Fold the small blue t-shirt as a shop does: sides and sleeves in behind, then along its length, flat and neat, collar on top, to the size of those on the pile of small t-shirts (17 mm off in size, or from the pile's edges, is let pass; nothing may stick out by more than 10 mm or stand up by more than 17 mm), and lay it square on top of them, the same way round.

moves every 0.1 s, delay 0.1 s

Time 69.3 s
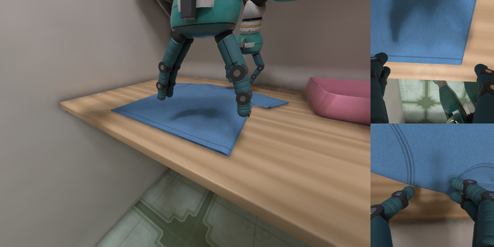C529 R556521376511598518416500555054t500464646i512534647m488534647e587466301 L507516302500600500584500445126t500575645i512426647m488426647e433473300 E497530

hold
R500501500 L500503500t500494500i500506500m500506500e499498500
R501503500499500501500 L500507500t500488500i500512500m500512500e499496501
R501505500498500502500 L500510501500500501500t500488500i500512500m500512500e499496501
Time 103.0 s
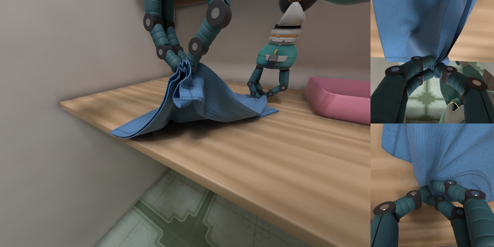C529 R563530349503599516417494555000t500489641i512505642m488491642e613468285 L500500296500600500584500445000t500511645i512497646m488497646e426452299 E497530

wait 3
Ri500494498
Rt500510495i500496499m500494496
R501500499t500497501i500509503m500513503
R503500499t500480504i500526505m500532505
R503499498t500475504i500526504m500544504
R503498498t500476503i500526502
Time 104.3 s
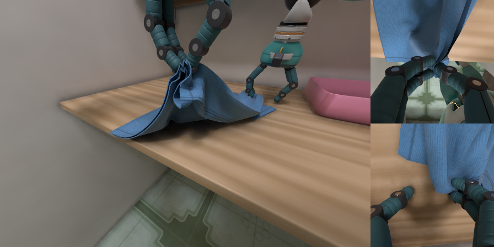C529 R565528347503599516417494555058t500462646i512537646m488536647e615467284 L500500296500600500584500445000t500511645i512497646m488497646e426452299 E497530

R502492495
R500492495
R497492494
R495493494
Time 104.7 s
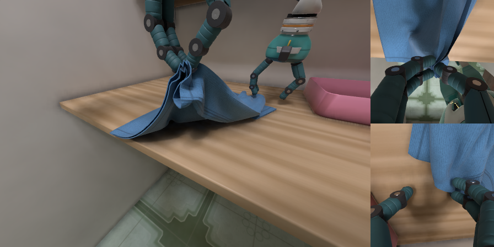C529 R566525345503599516417494555059t500462646i512538646m488537647e617465282 L500500296500600500584500445000t500511645i512497646m488497646e426452299 E497530

R495493494
R496495495
hold
R500500499
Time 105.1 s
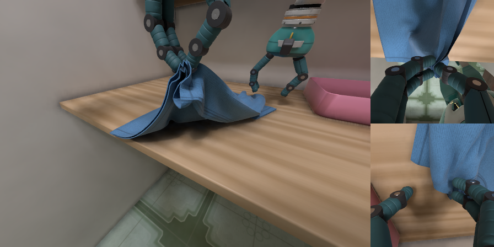C529 R564522342503599516417494555059t500462646i512538646m488537647e617464282 L500500296500600500584500445000t500511645i512497646m488497646e426452299 E497530

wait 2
R499500500t500505500i500495500m500495500
R498500499
R496501499t500505500i500495500m500495500
R496503498i500498500m500498500
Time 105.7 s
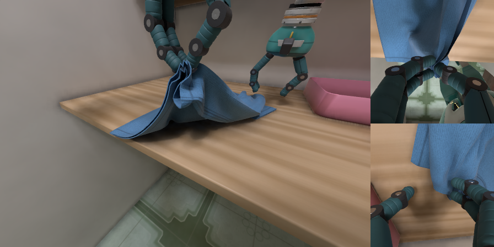C529 R564522342503599516417494555052t500465646i512534647m488534647e617465282 L500500296500600500584500445000t500511645i512497646m488497646e426452299 E497530

R496504499t500510498i500493499m500493499
R497506499t500504500i500497500m500497500
R498507500t500509498i500493499m500492499
R499508500t500496501i500501501m500502501
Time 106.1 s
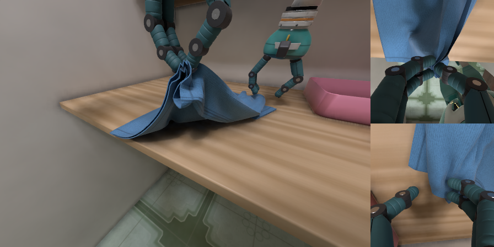C529 R562524341503599516417494555040t500472645i512529646m488529646e616466283 L500500296500600500584500445000t500511645i512497646m488497646e426452299 E497530

R499510500
R499511499
R499510499i500502500m500502500
R500509499
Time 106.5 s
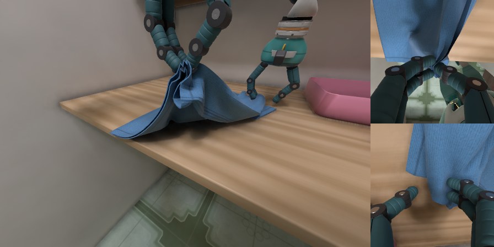C529 R562528341503599516417494555044t500469646i512530647m488530647e616467283 L500500296500600500584500445000t500511645i512497646m488497646e426452299 E497530

hold
R500503499
hold
L500500500
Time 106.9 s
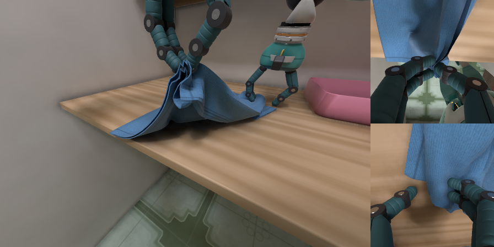C529 R562530341503599516417493555046t500468646i512531646m488531647e616468282 L500501296500600500584500445000t500511645i512497646m488497646e426452299 E497530

Rt500504500i500497501m500495500
Rt500505500i500496501
Rt500505500m500495500
Rt500505500i500495500m500495500
Rt500505500i500495500m500495500
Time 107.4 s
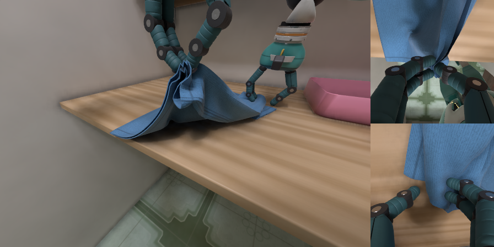C529 R562530341503599516417493555038t500473646i512529647m488526647e616468282 L500501296500600500584500445000t500511645i512497646m488497646e426452299 E497530

Rt500505500i500495500m500495500
Rt500505500i500495500m500494500
Rt500505500i500495500m500494500
Rt500505500i500495500m500494500
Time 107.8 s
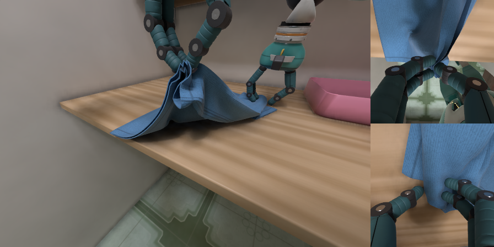C529 R561530341502599516417493555026t500480646i512526646m488520647e616468282 L500500296500600500584500445000t500511645i512497646m488497646e426452299 E497530

Rt500505500i500495500m500494500
Rt500505500i500501500m500494500
Rt500505500m500494500
Rt500505500m500494500
